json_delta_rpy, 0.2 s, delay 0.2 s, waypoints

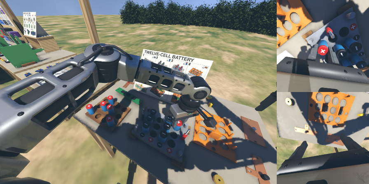R 380 -401 182, 0 0 -100, 99 12 0, 110. L 385 -116 69, 0 0 -100, -44 90 0, 32. Base. Head 12 41. Camera 123 17 459, 74 16 -65, 21 -98 0

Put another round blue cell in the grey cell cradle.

{"right": {"position": {"x": 0.0, "y": 0.2, "z": 0.4}, "rotation": {"roll": -0.1, "pitch": 0.0, "yaw": 0.8}}, "left": {"position": {"x": 0.0, "y": 0.0, "z": 20.0}, "grip": 0.45}, "base": {"forward": -0.5, "left": 0.0, "turn_left": 0.0}}
